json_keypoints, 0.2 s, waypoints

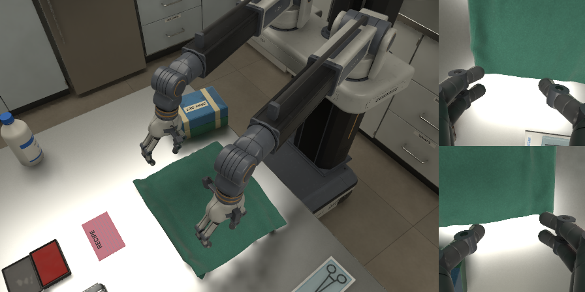R 728 103 986, 20 0 -98, 98 1 20, 62, tips 0 -40 145, 12 39 147, -12 39 147. L 733 394 987, 16 0 -99, -99 0 -16, 61, tips 0 40 145, 12 -39 147, -12 -39 147. Camera 963 734 1810, -36 -53 -77, -82 57 0
{"right": {"points": [703.9, 102.9, 1103.5, 687.5, 103.0, 977.7, 767.9, 103.4, 994.0], "thumb": [0.0, -40.2, 145.5], "index": [11.5, 39.0, 146.8], "middle": [-11.5, 38.9, 146.8]}, "left": {"points": [713.5, 394.0, 1105.5, 692.3, 394.4, 980.5, 772.8, 394.6, 993.5], "thumb": [0.0, 39.7, 145.5], "index": [11.5, -39.0, 146.9], "middle": [-11.5, -38.7, 146.6]}}

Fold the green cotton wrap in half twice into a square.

{"right": {"points": [698.8, 102.5, 1100.8, 671.5, 102.5, 977.0, 753.2, 102.9, 986.2], "thumb": [0.0, -39.8, 145.5], "index": [11.5, 38.5, 146.8], "middle": [-11.5, 38.6, 146.8]}, "left": {"points": [709.2, 398.8, 1101.8, 676.9, 399.3, 979.2, 758.6, 399.6, 985.0], "thumb": [0.0, 39.9, 145.5], "index": [11.5, -38.5, 146.8]}}
